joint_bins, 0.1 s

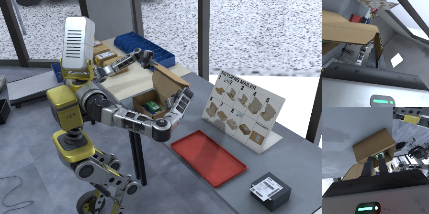R joints 75 61 -75 96 -57 74 -49, 437 -182 920, -10 68 -73, -97 11 23, 17. L joints 54 30 -29 67 129 -79 41, 547 113 1035, 0 -100 0, 39 0 92, 2. Torso joints 347. Base. Camera -350 -1436 1948, 42 71 -57, 83 -55 -7

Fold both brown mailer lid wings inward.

121 127 132 114 142 130 116 37 128 128 128 128 128 128 128 0 128 128 128 128
